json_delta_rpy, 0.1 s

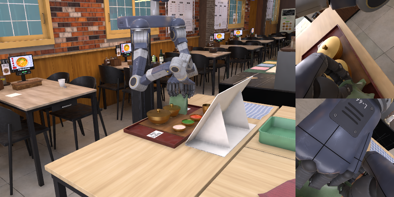R 414 -201 116, 0 0 -100, -1 100 0, 0, tips 17 45 121, 21 58 125, 4 56 124, -12 52 121, -28 55 109. L 326 -206 116, 0 0 -100, -1 100 0, 0, tips 18 -45 122, 24 -58 126, 5 -55 125, -13 -51 122, -27 -52 109. Base. Camera 1225 -1452 547, -64 72 -28, 75 66 -4

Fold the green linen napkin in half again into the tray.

{"right": {"position": {"x": -0.1, "y": 5.1, "z": -1.0}}, "left": {"position": {"x": 0.4, "y": 5.5, "z": -1.1}}}
